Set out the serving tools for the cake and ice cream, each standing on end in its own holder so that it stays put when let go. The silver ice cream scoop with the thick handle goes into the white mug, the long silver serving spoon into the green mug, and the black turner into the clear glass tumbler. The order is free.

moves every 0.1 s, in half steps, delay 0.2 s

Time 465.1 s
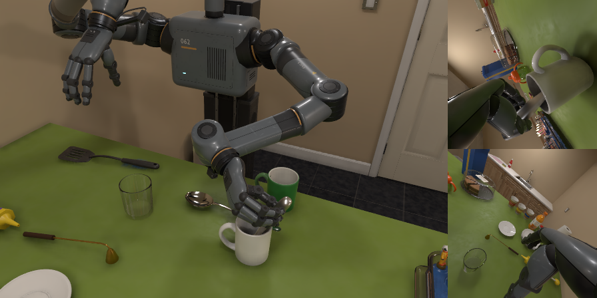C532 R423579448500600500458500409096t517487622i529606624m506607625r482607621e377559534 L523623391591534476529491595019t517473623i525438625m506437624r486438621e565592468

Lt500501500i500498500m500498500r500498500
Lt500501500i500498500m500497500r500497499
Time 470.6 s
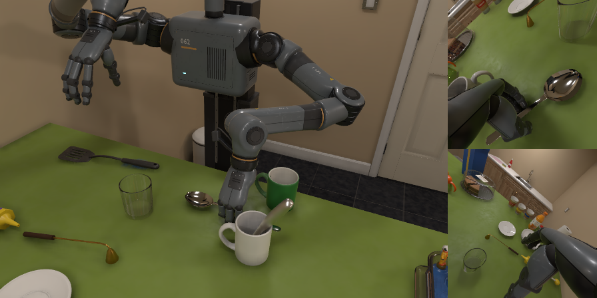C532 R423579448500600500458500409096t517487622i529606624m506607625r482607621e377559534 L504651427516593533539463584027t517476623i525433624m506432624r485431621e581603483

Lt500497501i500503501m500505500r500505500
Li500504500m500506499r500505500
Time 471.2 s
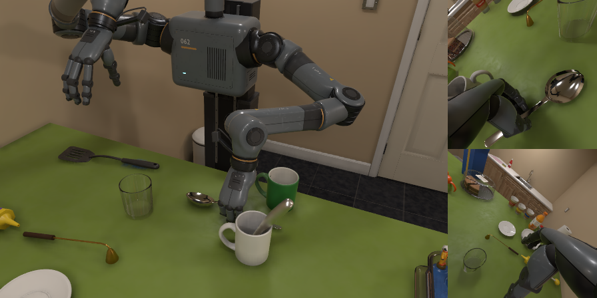C532 R423579448500600500458500409096t517487622i529606624m506607625r482607621e377559534 L504652427516593534539463584012t517470624i525440624m506441624r486441621e581603483

Lt500500499i500505500
Lt500496499i500501500m500501500r500502499
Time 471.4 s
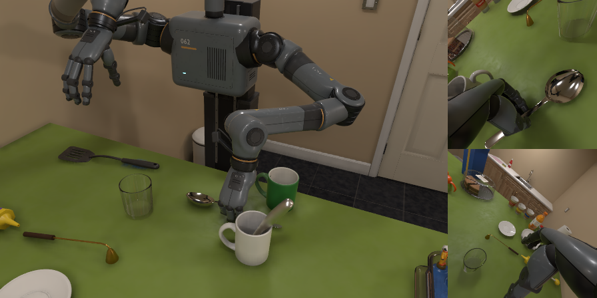C532 R423579448500600500458500409096t517487622i529606624m506607625r482607621e377559534 L504652427516593534539463584008t517468624i524443625m506444625r487443622e581603483

Lt502483495i500505497m500503498
Lt503472490i499510494m500506496r500504499
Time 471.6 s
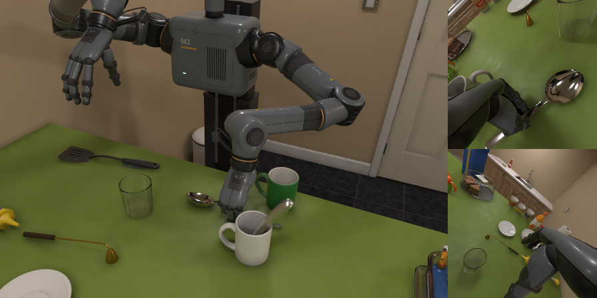C532 R423579448500600500458500409096t517487622i529606624m506607625r482607621e378559534 L504652427516593534539462584007t517469624i524446625m506445625r487443621e581603483

L500498500t504467485i499515492m500509495r500505498
L500486500t504473488i499515493m500508496r500506498
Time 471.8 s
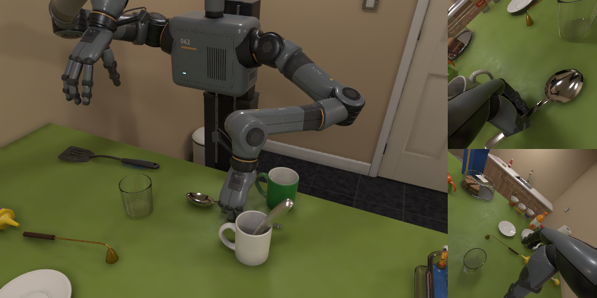C532 R423579448500600500458500409096t517487622i529606624m506607625r482607621e377559534 L504652427516593534539462584004t517466624i524447624m506445625r487444621e581603483

L500472500t504475488i499516492
L500460500m500508496
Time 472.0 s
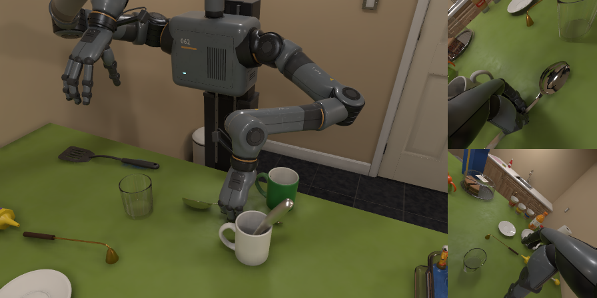C532 R423579448500600500458500409096t517487622i529606624m506607625r482607621e377559534 L504652427516593534539462584000t517460622i524447623m506446624r487445621e581603483

L500456500i499518491
L499462502
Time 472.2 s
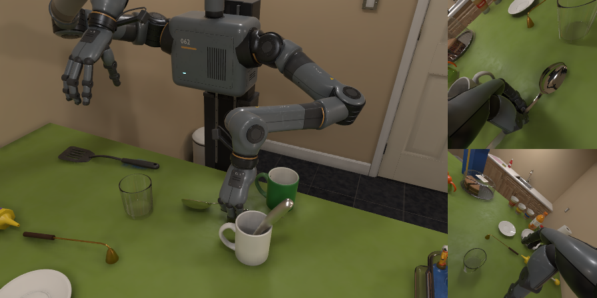C532 R423579448500600500458500409096t517487622i529606624m506607625r482607621e377559534 L504649427516593534539462584000t517460622i524446624m506447623r487448620e581602483

L500472500
L500484500
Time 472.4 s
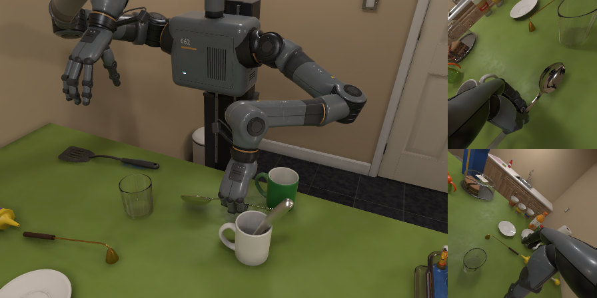C532 R423579448500600500458500409096t517487622i529606624m506607625r482607621e377559534 L504644427516593534539463584000t517460622i524446624m506447623r487448620e582600482

hold
hold
